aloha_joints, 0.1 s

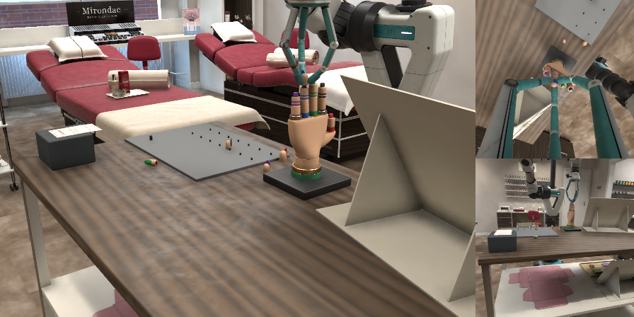R joints 132 20 -103 95 -57 88 74, 439 38 1096, 1 -1 -100, -100 6 -1, 11, tips 0 -14 198, 11 5 198, -9 5 198. Torso joints 280. Base. Camera 1196 757 1285, -59 -74 -33, -78 63 -2
[2.310, 0.347, -1.806, 1.661, -0.987, 1.544, 1.293, 0.06, 0.000, -0.014, 0.198, 0.011, 0.005, 0.198, -0.009, 0.005, 0.198, 0.280, 0.000, 0.000, 0.000]

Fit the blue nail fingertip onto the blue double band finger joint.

[2.304, 0.347, -1.810, 1.666, -0.992, 1.537, 1.296, 0.00, 0.001, -0.003, 0.194, -0.002, -0.005, 0.192, 0.003, -0.004, 0.191, 0.280, 0.000, 0.000, 0.000]
